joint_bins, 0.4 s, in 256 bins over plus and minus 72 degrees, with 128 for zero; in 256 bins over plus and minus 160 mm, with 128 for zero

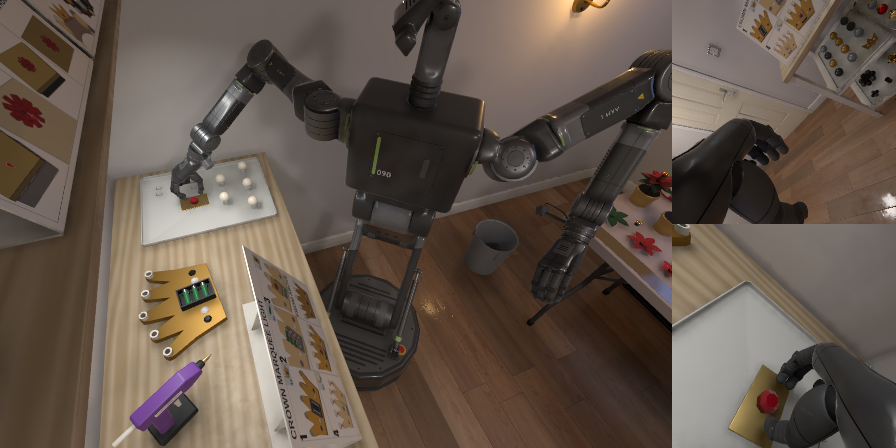R joints 86 131 -126 97 66 -18 31, 61 -689 45, -3 3 -100, 69 -72 -4, 40, tips 15 19 124, 23 74 125, 7 75 125, -10 40 66, -22 39 60. L joints 39 138 -113 139 57 26 -30, 113 434 162, 36 27 -89, -77 63 -11, 60, tips 15 -9 124, 21 -84 125, 4 -84 125, -12 -85 122, -27 -84 111. Torso joints 373. Base. Camera 720 31 896, -63 -18 -75, -33 94 5

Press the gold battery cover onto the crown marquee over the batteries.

135 127 121 124 122 129 131 106 128 128 128 128 128 128 128 128 128 128 128 128 128 128 128 128 128 128 128 128 128 128 159 128 128 128 128 128 128 128 128 128 128 128 128 128 128 128 128 128 128 128
